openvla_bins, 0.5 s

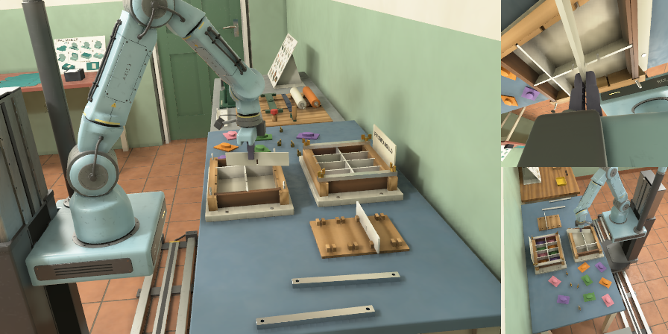R 3 -36 1293, 7 92 39, -17 40 -90, 3. Base. Camera 603, -7 -92 -39

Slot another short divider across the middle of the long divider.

103 134 160 125 89 113 0 128 128 128
